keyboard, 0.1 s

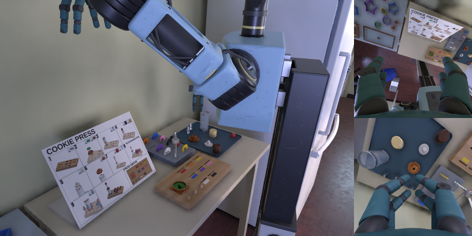R 125 547 1349, -1 100 -1, -11 -1 -99, 8, tips 18 -12 131, 19 12 131, -19 12 131, -19 -12 131. L -227 75 728, 0 100 0, 33 0 95, 112, tips 19 66 131, 19 -66 131, -19 -66 131, -19 66 131. Base. Camera 745, 1 41 91, 100 -2 0

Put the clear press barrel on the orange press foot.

R> d9 f2 w21 x1
